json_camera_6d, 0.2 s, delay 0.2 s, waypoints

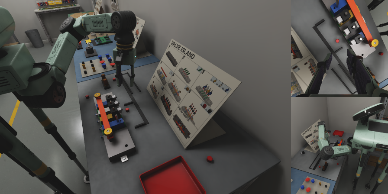R -89 -69 667, -5 82 57, -98 -14 12, 42. Base. Camera 517, -6 -77 -64
{"arm": {"position": [-0.089, -0.069, 0.667], "rotation": [-0.175, 0.554, -0.814, -0.983, -0.137, 0.118], "gripper": 0.042}, "base": [0.000, 0.000, 0.000]}

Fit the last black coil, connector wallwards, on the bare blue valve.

{"arm": {"position": [-0.051, -0.135, 0.742], "rotation": [0.575, 0.457, -0.679, -0.818, 0.300, -0.491], "gripper": 0.042}, "base": [0.000, 0.000, 0.000]}
